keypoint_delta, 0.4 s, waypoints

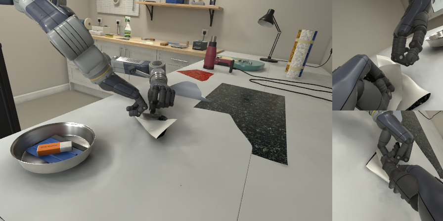R -100 260 504, 0 100 0, 87 0 50, 0, tips 65 95 80, 23 68 98, 5 69 104, -12 63 97, -30 58 84. L -17 270 561, -8 76 -65, -28 61 74, 0, tips 21 -44 80, 18 -45 123, 6 -43 75, -10 -40 66, -22 -39 60. Camera 282, 4 41 91, 100 -9 0

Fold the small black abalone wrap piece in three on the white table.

R543442462524500513524496513t499501500i500497498m500499498r500499500l500498498 L496509499501500499501500499t500500500i502510495m500500500r500500500l500500500
